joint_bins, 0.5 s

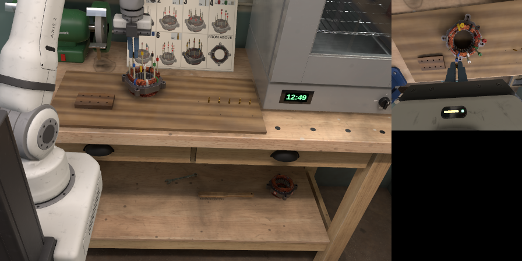R joints 18 26 103 0 51 -19, 555 -165 175, 0 0 -100, 2 -100 0, 5. Torso joints 569. Base. Camera -548 -306 767, 77 -6 -63, -1 -100 7

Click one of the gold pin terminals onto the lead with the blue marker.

128 131 130 128 123 128 1 128 128 128 128
